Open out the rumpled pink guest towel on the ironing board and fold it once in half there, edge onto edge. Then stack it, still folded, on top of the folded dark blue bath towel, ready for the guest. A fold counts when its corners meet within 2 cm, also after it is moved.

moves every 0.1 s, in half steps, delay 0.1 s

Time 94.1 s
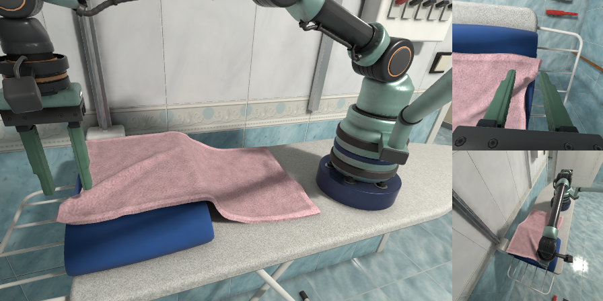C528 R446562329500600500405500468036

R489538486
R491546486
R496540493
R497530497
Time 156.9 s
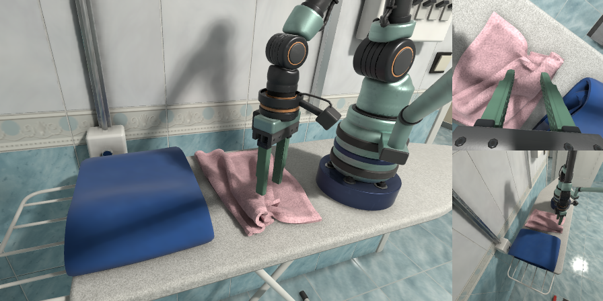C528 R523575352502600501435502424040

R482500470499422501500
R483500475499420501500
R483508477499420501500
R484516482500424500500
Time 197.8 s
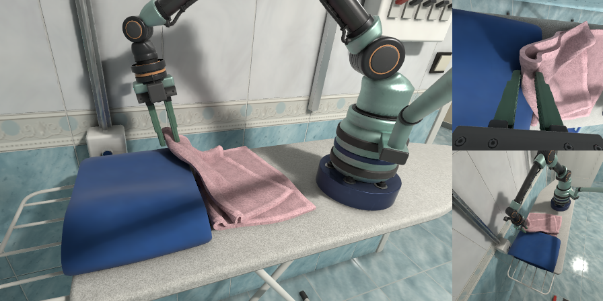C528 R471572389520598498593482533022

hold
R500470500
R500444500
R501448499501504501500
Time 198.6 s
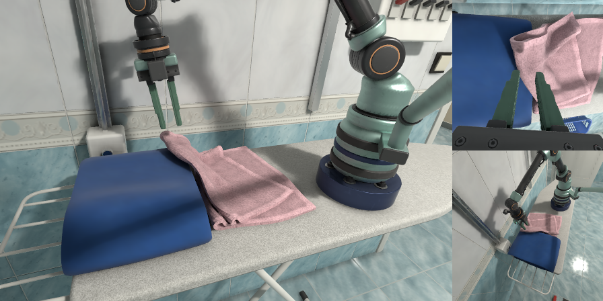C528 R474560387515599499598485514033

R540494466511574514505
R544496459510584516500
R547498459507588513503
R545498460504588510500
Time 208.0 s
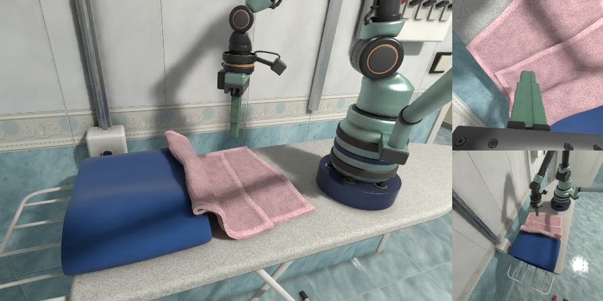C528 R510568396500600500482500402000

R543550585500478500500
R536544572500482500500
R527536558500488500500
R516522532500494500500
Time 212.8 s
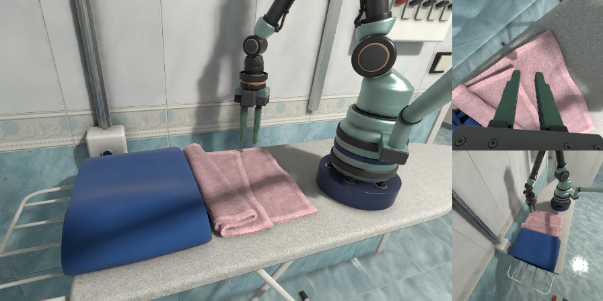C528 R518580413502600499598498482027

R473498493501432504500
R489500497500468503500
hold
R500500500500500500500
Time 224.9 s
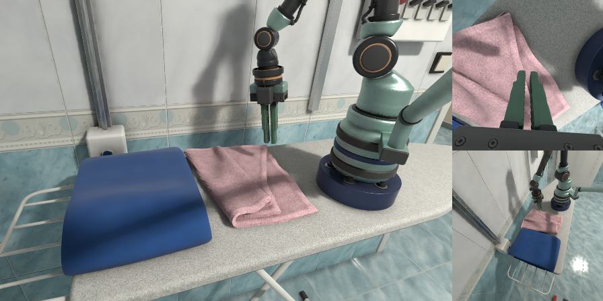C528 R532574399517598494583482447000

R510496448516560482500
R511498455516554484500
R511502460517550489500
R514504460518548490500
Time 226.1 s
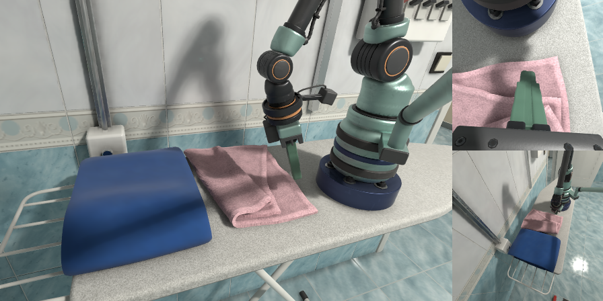C528 R543579366534593513496515401000

R513514476516522504500
R506508489508514503500
hold
hold
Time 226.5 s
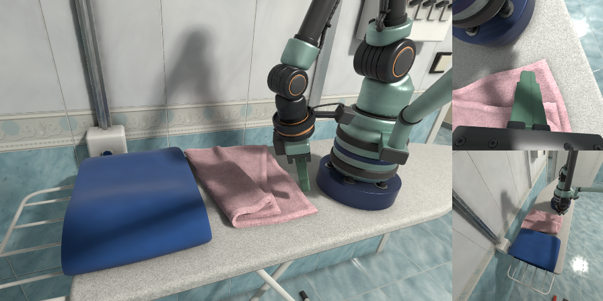C528 R545581363533593517485523404000

hold
hold
R499500501
hold
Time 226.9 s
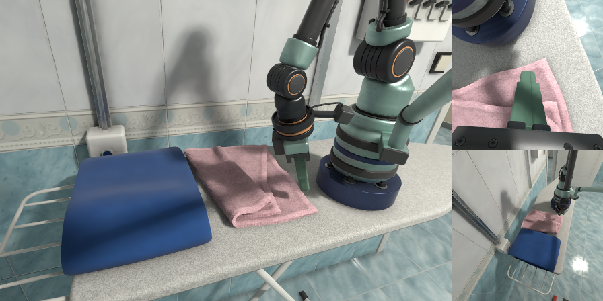C528 R544581363533593516485522404000

hold
hold
R503516497494478492500
R507532496490458484500
R507536496491464486500
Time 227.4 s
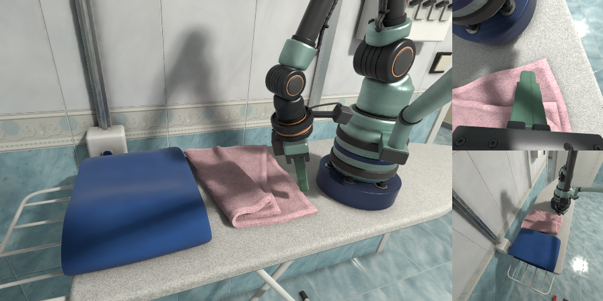C528 R545584363535592518496520402000

R504534499494480492500
R501526501
R499516501
hold
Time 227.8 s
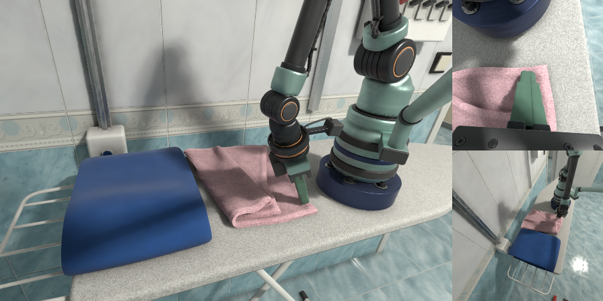C528 R546590362538590520510517402000

hold
hold
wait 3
R500500497
hold
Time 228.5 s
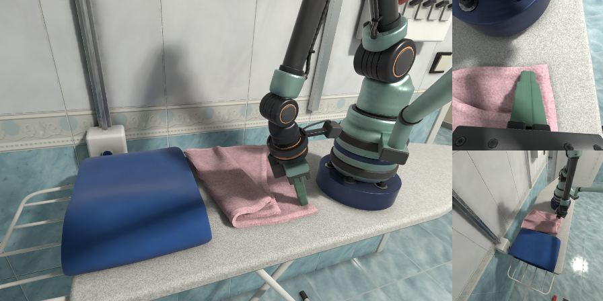C528 R546590362538590520510517402000

R501502499
hold
hold
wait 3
R507502501500500500500
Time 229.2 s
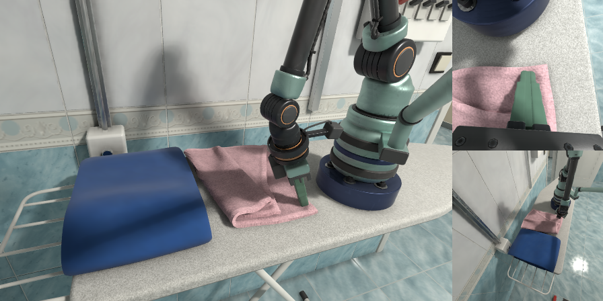C528 R546591362538590520510517402000

R513502504
R516500504
R518498504503500500500
R517498503
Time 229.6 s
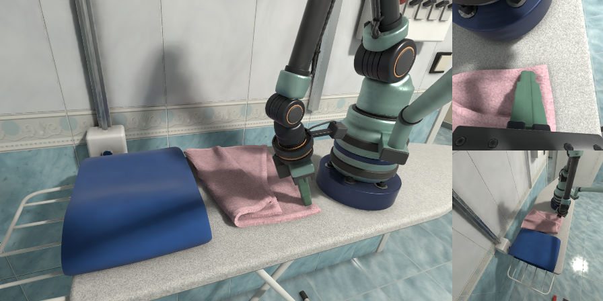C528 R548590363537590520510518402000

R511498503
R507498501
hold
R500500500
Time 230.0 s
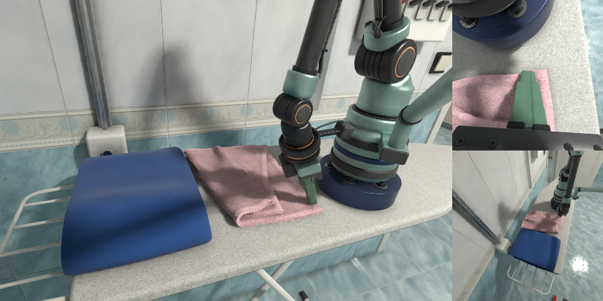C528 R551590363537590521510519402000

hold
hold
R499502499501498499500
R499504499500498497500
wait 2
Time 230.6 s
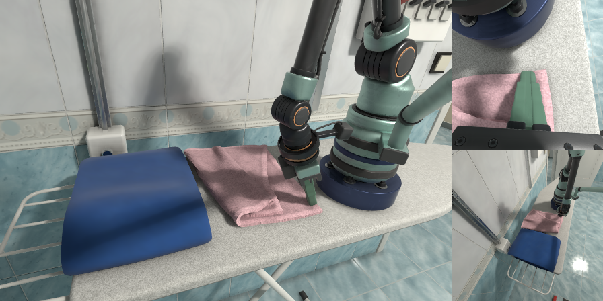C528 R550590363538590522512519402000

R503500500501500499500
R507500501
R511500503501500499500
R513502504501500499500
R511502503501500499500
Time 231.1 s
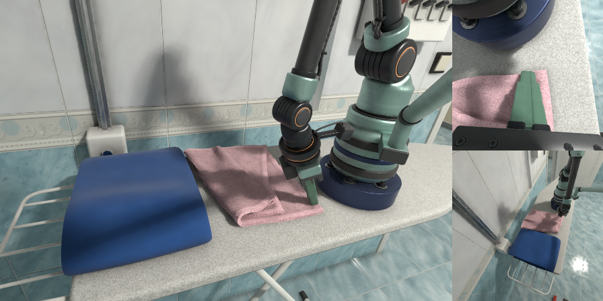C528 R552590363539589523512520403000

R507500501501500499500
R504500501
hold
hold
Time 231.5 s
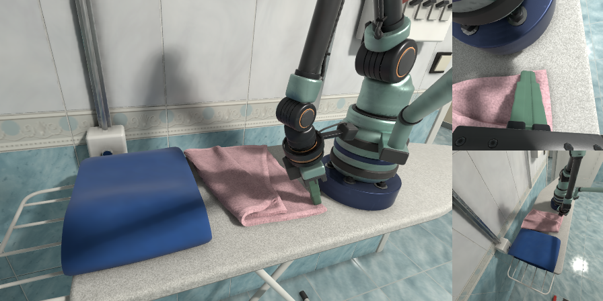C528 R553590364539589524512521403000

hold
R501476501503500497500
R500452500504502496500
R496454499504506499500
R492466500503512503510
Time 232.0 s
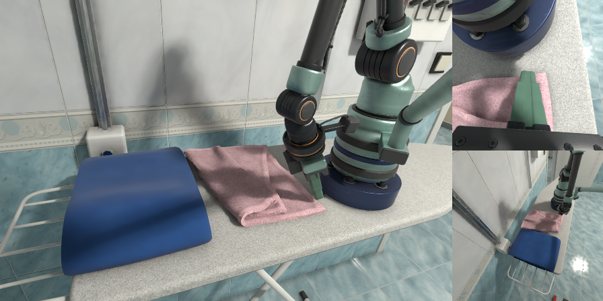C528 R553584364541588525511522403000

R480476500506526508508
R469482500507540516514
R458486500510554524500
R448488502511568528519
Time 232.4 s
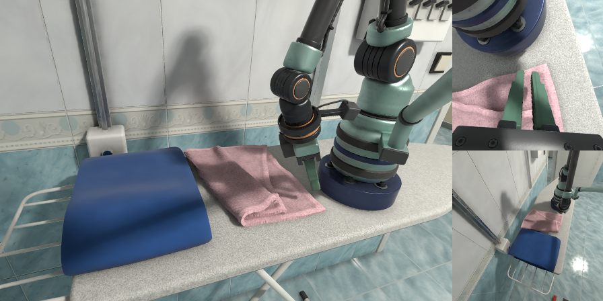C528 R548579364538590519486526404012

R435494503511582534500
R429496503510590538508
R434498502507584538500
R445500502504568530500
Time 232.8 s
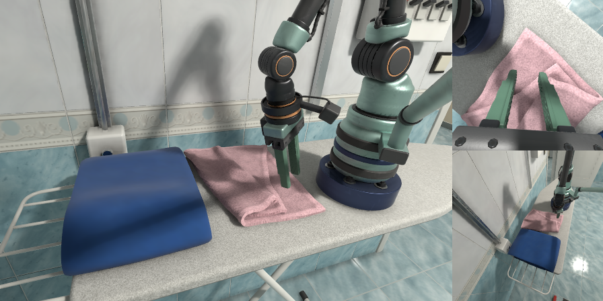C528 R533577365521597507428521434033

R467500499501540516500
R489500497500514506500
hold
hold
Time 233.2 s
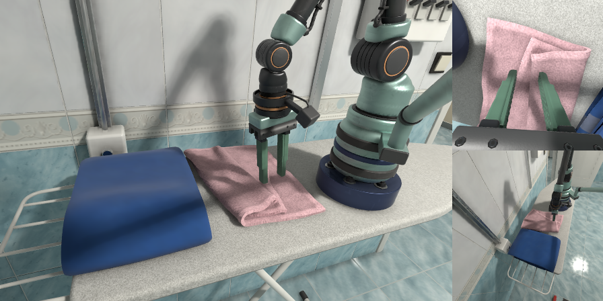C528 R527577365512599504412513455033

R487518510497496506500
R475536520496494510500
R477544517497494508500
R487542507497496506500
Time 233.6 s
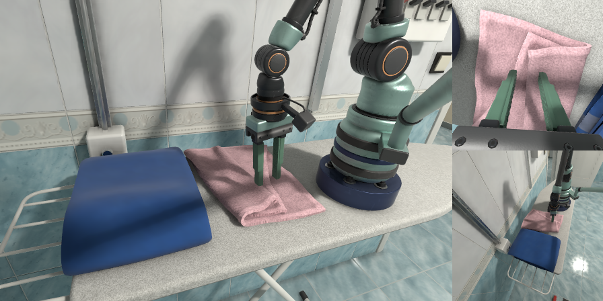C528 R525581367509600502412509453033

R494534503
R499522501500500503500
R500510500
hold
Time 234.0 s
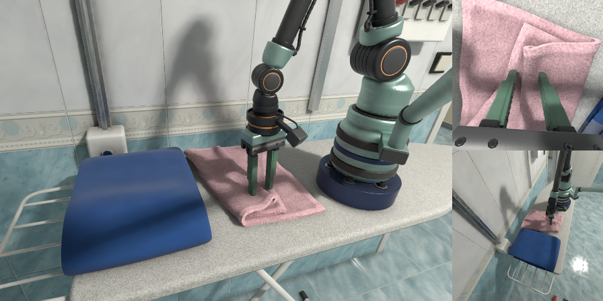C528 R523589369506600501413505451033

hold
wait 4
R501500499500500500484
hold
hold
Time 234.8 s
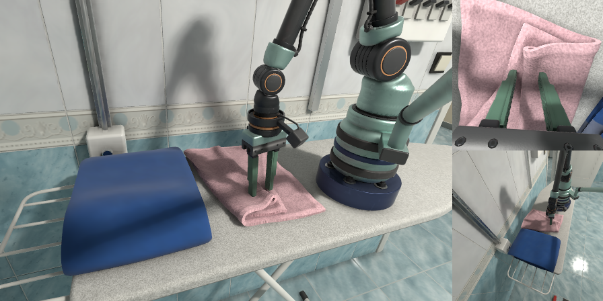C528 R523589369505600501413505451033

hold
R503502500501500499497
hold
hold
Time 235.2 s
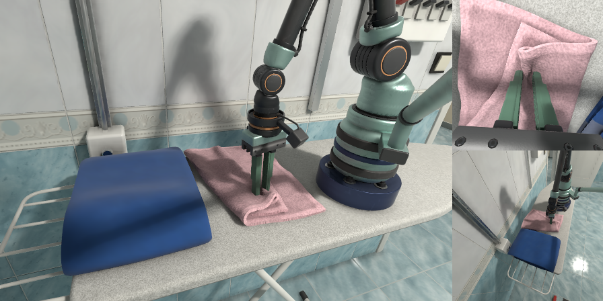C528 R523589368505600501413505451015

R500500500
R500500500500500500493
R501502501500500500493
R503502500
hold
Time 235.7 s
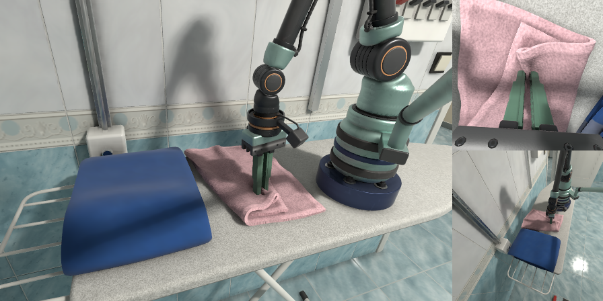C528 R523589369505600501413505451008

hold
hold
hold
hold
R500500500
hold
hold
R501502501
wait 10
R500500500
hold
hold
hold
R501502499
hold
hold
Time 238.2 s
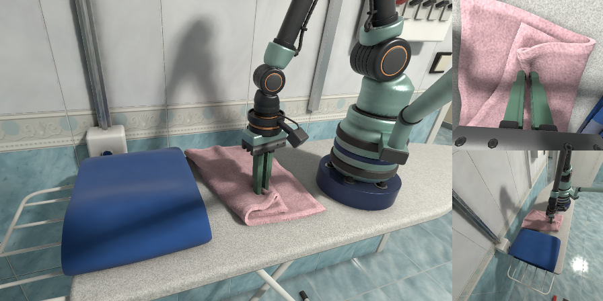C528 R523589368505600501413505451007

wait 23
R496486499500502500500
R487468496
R480458492500502503500
R475456489500504506500
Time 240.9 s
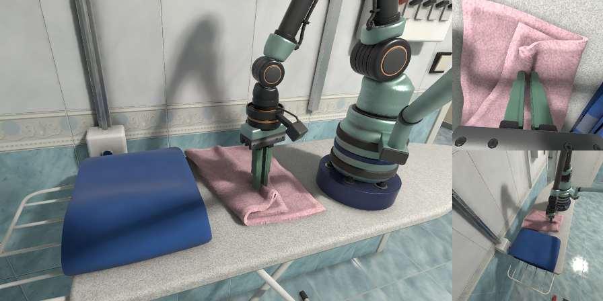C528 R521584368505600501412505452007

R467454485499504507500
R462456482499504510500
R456466479497506511500
R453476476496508513500
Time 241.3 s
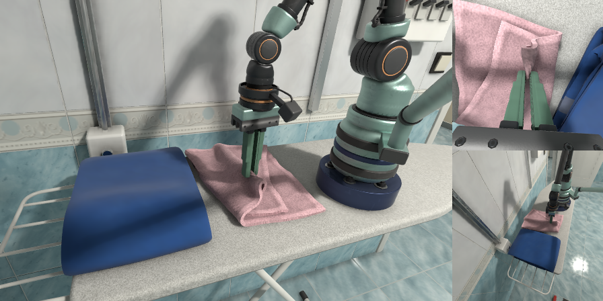C528 R513574363497600499410497456007

R450484473496508513500
R449488472496508513500
R455496475496508513500
R463504477494508514500
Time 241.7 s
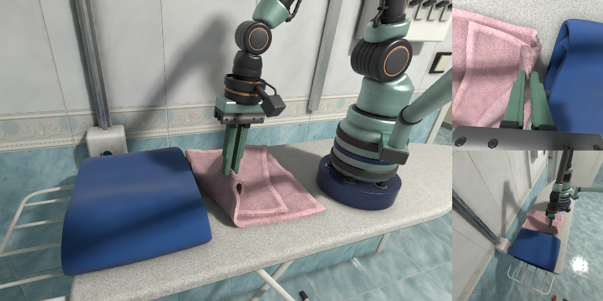C528 R503571358488599497409488461007

R475508483494506514500
R483510489496504513500
R493506493497502508500
hold
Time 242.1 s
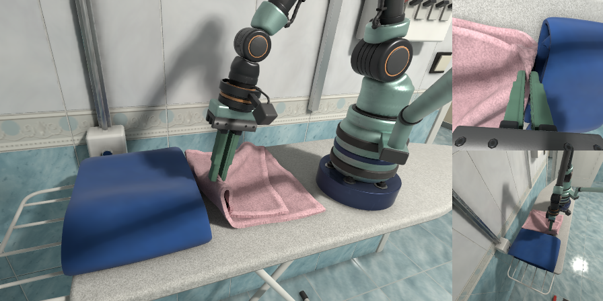C528 R498573355480598494409479465007

R500500500
hold
hold
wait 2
R500508497
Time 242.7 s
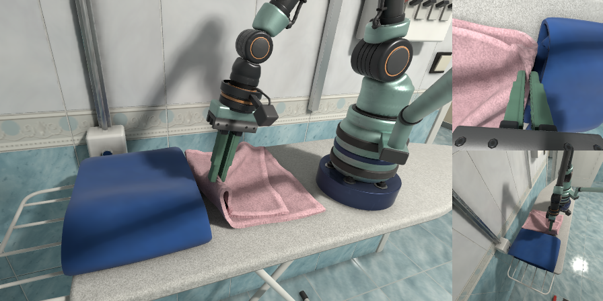C528 R498573355479598494409478465007

R500516497
R501520496
R503522497
R503524497500500500500
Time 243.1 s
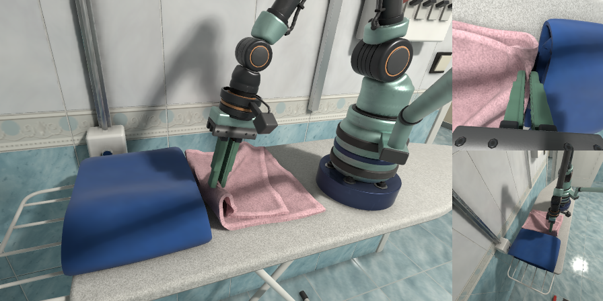C528 R499577354479598493409478465007

R504524499500500497500
R504520499
R504516499500500497500
hold
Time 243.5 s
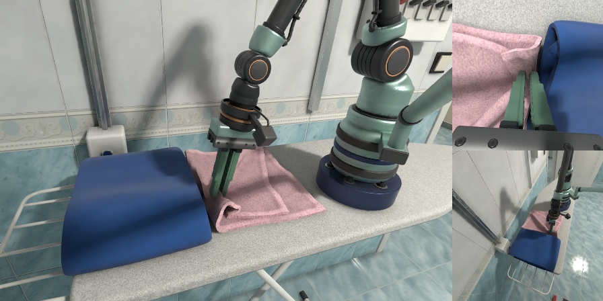C528 R500582354481598494409480465007

R500502500
R499500499500500500500
hold
R500500500
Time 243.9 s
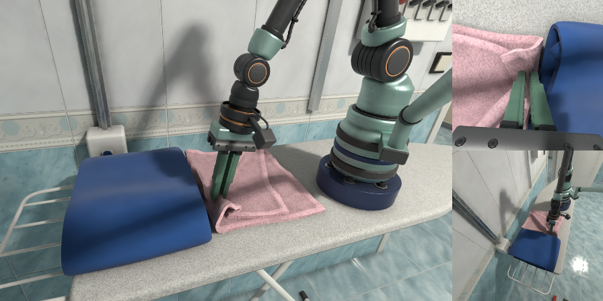C528 R500582354482598494408481465007

hold
hold
R500500500500500500510
hold
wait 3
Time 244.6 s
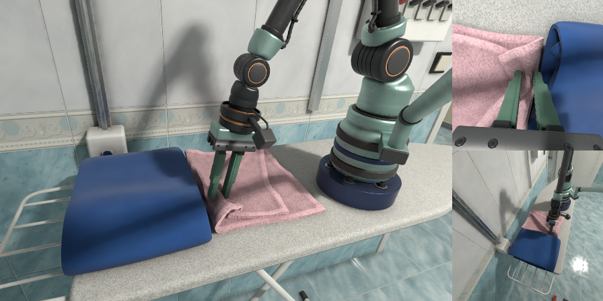C528 R500582354482598494408481465017

hold
R501474501500502500500
R506450503500504500500
R516446504499512499500
R530454507497522494508
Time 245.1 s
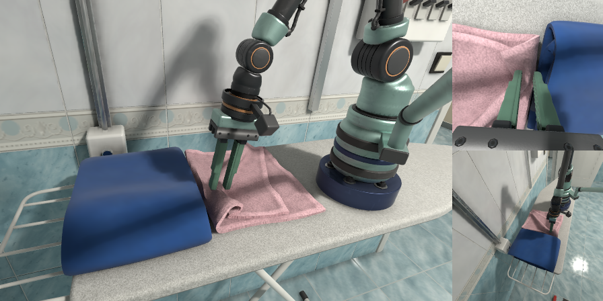C528 R501574355482598494407481469017

R566468510499544482500
R602484511503564469512
R609512512508570463500
R602538514514566466500
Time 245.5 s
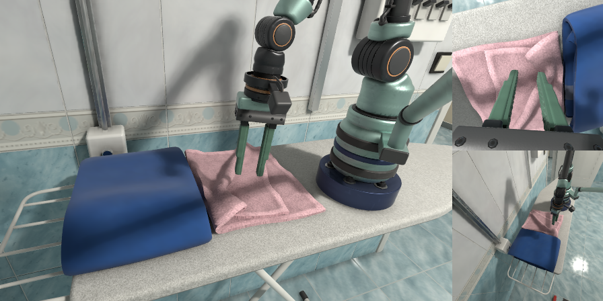C528 R519570357499600500400499510029

R582556514517552472500
R558556513516538479500
R531536508508522489500
R508512503503508497500
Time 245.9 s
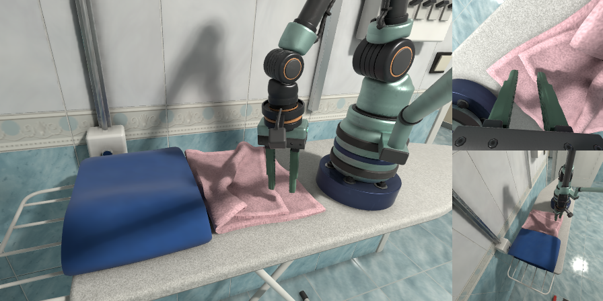C528 R533581359516598507409512539029

hold
hold
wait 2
R500510500499500501500
R501522499
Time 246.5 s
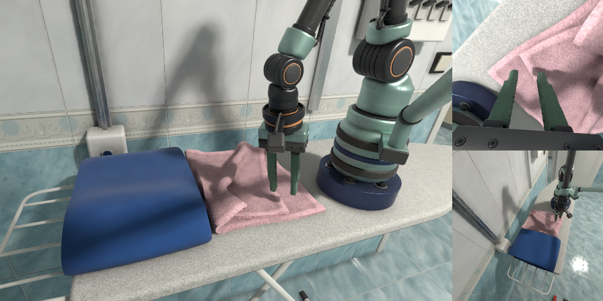C528 R533582359516598507409512540029

R503530497499500504500
R501532496
R500528497499500504500
R500522497499500504500
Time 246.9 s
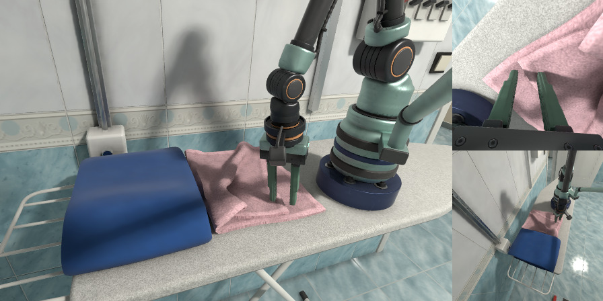C528 R533588359514599506409510539029

R501512499
hold
R499500501
R499500501
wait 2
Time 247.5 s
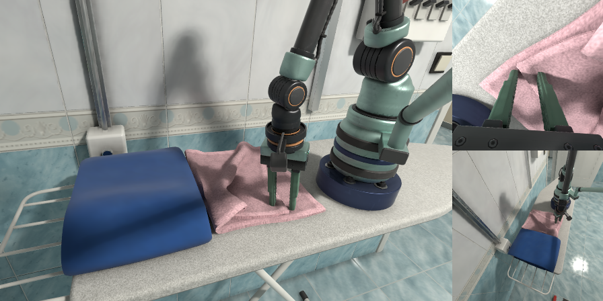C528 R533590358513599506409509539029

R499502501
hold
R500502500500500500490
R500502500500500500490
R500502500500500500490
hold
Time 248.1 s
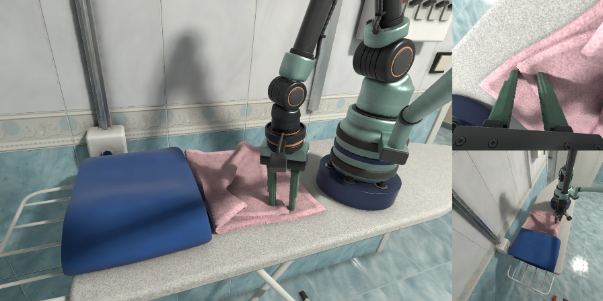C528 R533590358512599506409509539020

R501502501500500500492
hold
R501502501500500500494
R501502501500500500494
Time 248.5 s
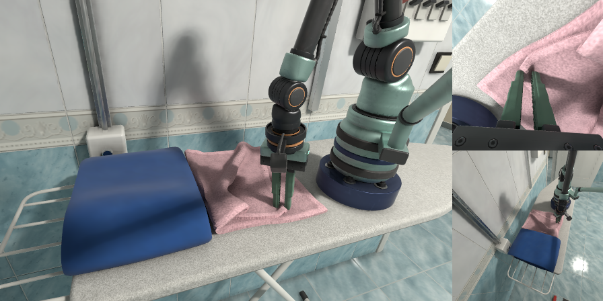C528 R533590358512599506409509540004

hold
hold
R500502503
hold
hold
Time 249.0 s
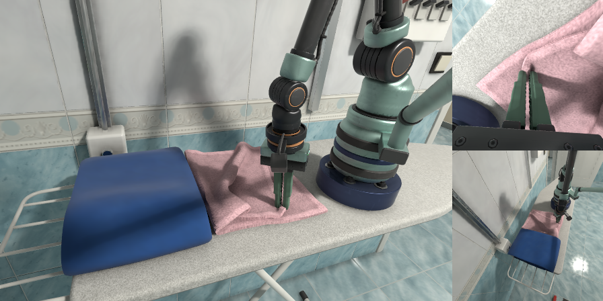C528 R533590359512599505409509539004

hold
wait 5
R501504499
hold
R500502500
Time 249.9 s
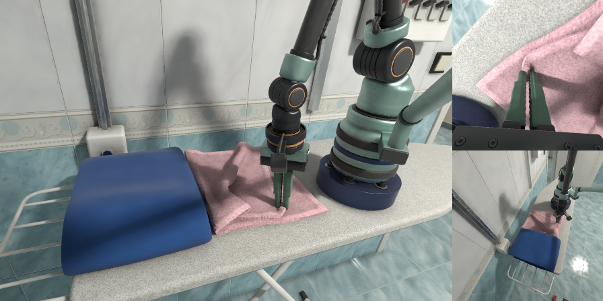C528 R533591358512599506409509540004

hold
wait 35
R501484501501498496500
R503464503503498494500
R503450503501498493500
